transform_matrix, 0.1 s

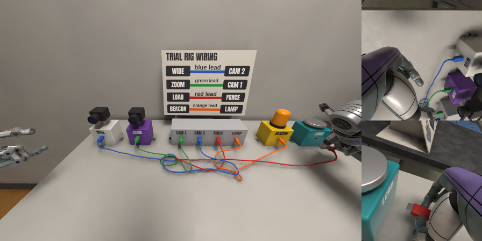R 558 -589 39, 28 0 -96, -11 -99 -3, 5, tips 18 33 106, 18 59 108, 6 45 63, -10 43 56. L 445 394 177, 60 -80 -3, 0 -3 100, 26, tips 15 -19 124, 15 -76 125, 6 -44 74, -10 -40 66. Base. Camera 202 1 393, 85 1 -52, 1 -100 0
right matrix: 0.954 -0.114 0.277 0.558 -0.119 -0.993 0.001 -0.589 0.275 -0.034 -0.961 0.039; gripper: 0.005; thumb: 0.018 0.033 0.106; index: 0.018 0.059 0.108; middle: 0.006 0.045 0.063; ring: -0.010 0.043 0.056
left matrix: 0.800 0.000 0.600 0.445 0.599 -0.033 -0.800 0.394 0.020 0.999 -0.027 0.177; gripper: 0.026; thumb: 0.015 -0.019 0.124; index: 0.015 -0.076 0.125; middle: 0.006 -0.044 0.074; ring: -0.010 -0.040 0.066
base: 0.000 0.000 0.000

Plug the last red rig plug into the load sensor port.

right matrix: 0.955 -0.102 0.279 0.561 -0.106 -0.994 0.000 -0.589 0.277 -0.030 -0.960 0.039; gripper: 0.000; thumb: 0.018 0.038 0.104; index: 0.019 0.052 0.104
left matrix: 0.800 0.000 0.600 0.445 0.599 -0.033 -0.800 0.394 0.020 0.999 -0.026 0.177; thumb: 0.015 -0.018 0.124; index: 0.015 -0.075 0.125; middle: 0.006 -0.044 0.075
